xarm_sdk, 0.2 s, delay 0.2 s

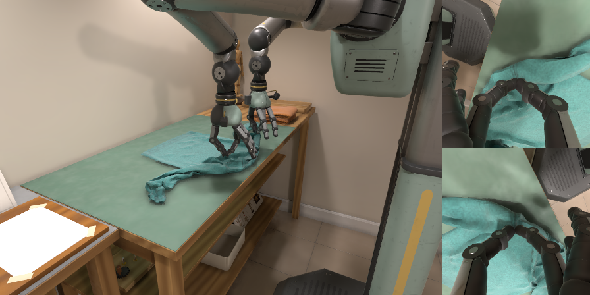R 396 -102 899, 1 0 -100, -88 47 -1, 0, tips 0 -11 146, 23 78 145, 0 5 148, -23 81 144. L 394 147 897, 0 1 -100, 94 35 0, 0, tips 0 6 144, 23 -84 142, 0 -2 147, -23 -83 142. Base. Camera 34 819 1207, 46 -81 -36, -87 -49 -1
right.set_servo_cartesian([396.0, -101.5, 899.5, -179.6, 0.1, -118.1])
right.set_gripper_position(0)
right.move_thumb(0.0, -11.1, 145.9)
right.move_index(23.0, 77.8, 145.0)
right.move_middle(0.0, 5.2, 148.0)
right.move_ring(-23.0, 80.7, 143.9)
left.set_servo_cartesian([394.4, 147.5, 897.4, -179.9, -0.4, 110.3])
left.set_gripper_position(0)
left.move_thumb(0.0, 6.4, 144.1)
left.move_index(23.0, -83.9, 142.2)
left.move_middle(0.0, -2.4, 146.6)
left.move_ring(-23.0, -83.1, 142.5)
base.move(0.0, 0.0, 0.0)

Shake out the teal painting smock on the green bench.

right.set_servo_cartesian([395.7, -101.5, 899.5, -179.6, 0.1, -118.1])
right.move_thumb(0.0, 20.3, 126.3)
right.move_middle(0.0, -39.6, 112.3)
right.move_ring(-23.0, 77.8, 144.8)
left.set_servo_cartesian([394.2, 147.1, 899.1, -180.0, -0.4, 110.2])
left.set_gripper_position(3)
left.move_thumb(0.0, -16.8, 130.0)
left.move_index(23.0, -82.3, 142.3)
left.move_middle(0.0, 31.4, 120.4)
left.move_ring(-23.0, -82.4, 142.5)
base.move(0.1, 0.1, 0.0)
